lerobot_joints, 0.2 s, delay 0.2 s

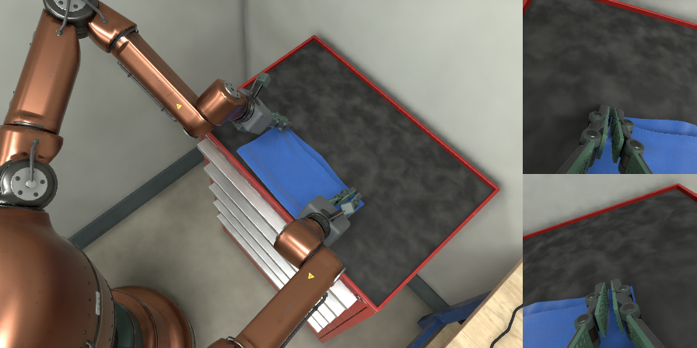R joints 98 0 -97 35 -72 20 7, 732 363 194, 53 64 -56, 74 -67 -7, 8. L joints 50 106 -67 128 47 -56 -83, 553 563 197, 52 32 -79, 60 -80 7, 7. Torso joints 393. Camera 539 -53 1177, -3 43 -90, 100 7 0
{"right_j1.pos": 98.2, "right_j2.pos": -0.2, "right_j3.pos": -96.5, "right_j4.pos": 34.6, "right_j5.pos": -72.1, "right_j6.pos": 19.7, "right_j7.pos": 7.0, "right_grip.pos": 6, "left_j1.pos": 50.1, "left_j2.pos": 106.2, "left_j3.pos": -67.1, "left_j4.pos": 127.7, "left_j5.pos": 47.5, "left_j6.pos": -56.1, "left_j7.pos": -82.6, "left_grip.pos": 5, "t1.pos": 393.4}

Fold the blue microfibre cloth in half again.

{"right_j1.pos": 98.9, "right_j2.pos": 0.9, "right_j3.pos": -95.3, "right_j4.pos": 34.9, "right_j5.pos": -71.3, "right_j6.pos": 21.0, "right_j7.pos": 5.5, "right_grip.pos": 18, "left_j1.pos": 50.6, "left_j2.pos": 108.4, "left_j3.pos": -66.5, "left_j4.pos": 128.2, "left_j5.pos": 49.7, "left_j6.pos": -55.5, "left_j7.pos": -84.1, "left_grip.pos": 17, "t1.pos": 393.3}
